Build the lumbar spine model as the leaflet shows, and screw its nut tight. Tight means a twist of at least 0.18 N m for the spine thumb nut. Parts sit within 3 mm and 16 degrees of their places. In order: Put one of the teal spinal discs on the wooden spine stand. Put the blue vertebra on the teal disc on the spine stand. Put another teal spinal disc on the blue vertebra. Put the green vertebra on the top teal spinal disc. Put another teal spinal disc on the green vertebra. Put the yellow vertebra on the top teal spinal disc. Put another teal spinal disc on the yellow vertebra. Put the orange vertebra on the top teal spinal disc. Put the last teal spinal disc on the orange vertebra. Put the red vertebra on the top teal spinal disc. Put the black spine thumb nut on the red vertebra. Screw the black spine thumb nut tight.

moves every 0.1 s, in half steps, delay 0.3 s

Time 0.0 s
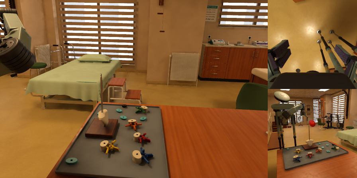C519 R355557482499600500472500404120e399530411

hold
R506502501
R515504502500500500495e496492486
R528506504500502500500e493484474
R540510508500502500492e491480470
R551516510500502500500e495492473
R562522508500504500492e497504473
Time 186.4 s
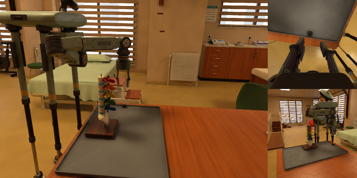C519 R485588525499600500400499495045e404529487

R500566500500512500500
R498558501499508498500
R498546501499506498500
R498534501500504500500
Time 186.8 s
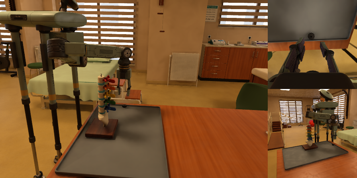C519 R486603526499600501401499514045e407533485

R500524500500504500500
R502512499
R500502500
hold
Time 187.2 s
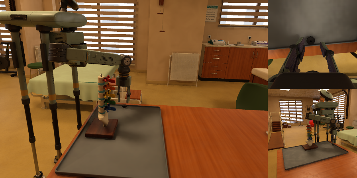C519 R486614527499600501402499519045e408538484

hold
R502504499
R504508500
R506512501
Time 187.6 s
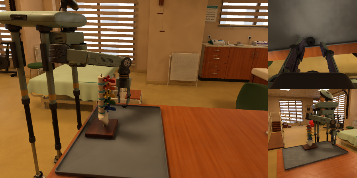C519 R486615527499600500402499520045e408539484

R506516501
R503516501
R503514501500500500497
R503512501
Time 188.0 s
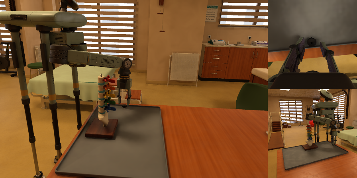C519 R487617527499600500402499520045e409539484

R501512502
R500508500
hold
hold
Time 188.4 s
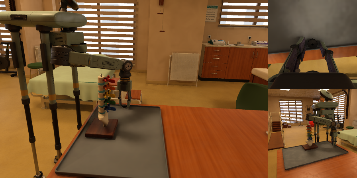C519 R487620527499600500402499520042e411541484

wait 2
R500506500501500502497
hold
R499506498499500503494
hold
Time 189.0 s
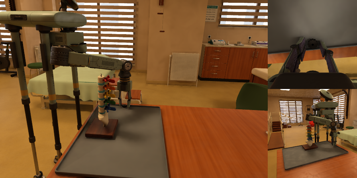C519 R487620527500600501402500520042e410541483

R496506498
hold
hold
R496504498
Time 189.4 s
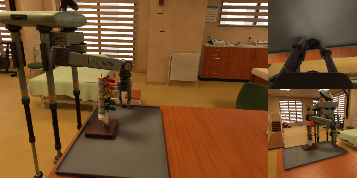C519 R488620527500600501402500520037e410542483

R496502498
R496500498499504503500
R496498498498510501500
R499498498498514501500
R500496500498514501500
R501498502500514500500
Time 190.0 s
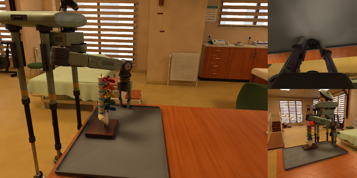C519 R488620526500600501402500521036e410541483

R501498502500514500500
R500498500500512500500
R500500500500510500500
R500500500
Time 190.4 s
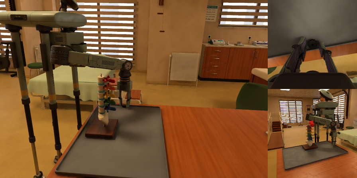C519 R487620526500600501405500531036e410540484

hold
hold
R499502498
R499504498
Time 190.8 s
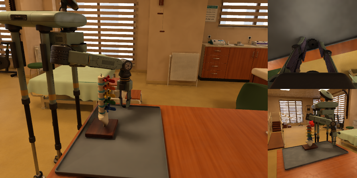C519 R488619526500600501408500538036e410540484

R500506500
R500506500
R500504500
hold
hold
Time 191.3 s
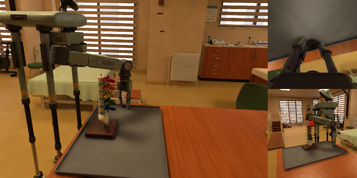C519 R487620526500600501408499538036e410540484

R500504500
R500506500500500500482
hold
hold
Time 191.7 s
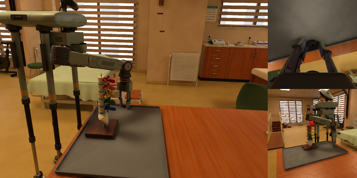C519 R487621526500600501408500538036e410541484

hold
hold
hold
hold
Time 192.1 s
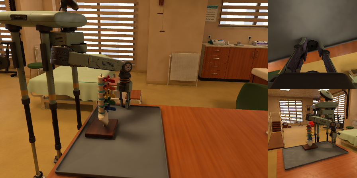C519 R487621526500600501408499538028e410541484

hold
hold
hold
R500498500
